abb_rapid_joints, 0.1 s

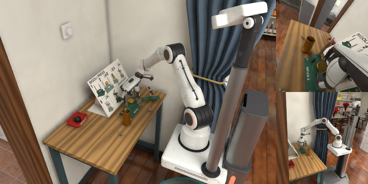R joints 40 42 87 21 77 -138, 581 -254 926, -4 6 -100, 59 81 3, 26, tips 23 35 156, 23 101 160, 9 64 89, -14 61 79, -31 60 72. Torso joints 582. Base. Camera -30 911 1889, 36 -75 -55, -90 -43 0
MoveAbsJ [39.7,41.6,87.4,21.4,76.7,-137.9], vmax, fine, tool0;
g_MoveTo 25.7;
Set_thumb [23.3,35.4,156.1];
Set_index [22.7,101.0,159.9];
Set_middle [8.9,63.9,88.5];
Set_ring [-14.2,61.1,79.0];
Set_little [-31.5,59.6,71.8];
Set_torso [582.0];
Set_base [0.0,0.0,0.0];

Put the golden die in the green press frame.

MoveAbsJ [39.6,41.3,87.7,21.4,76.6,-137.8], vmax, fine, tool0;
g_MoveTo 11.9;
Set_thumb [23.3,36.4,156.1];
Set_index [22.7,100.0,159.9];
Set_middle [9.0,63.9,88.5];
Set_ring [-14.4,61.4,78.6];
Set_little [-30.9,59.6,71.9];
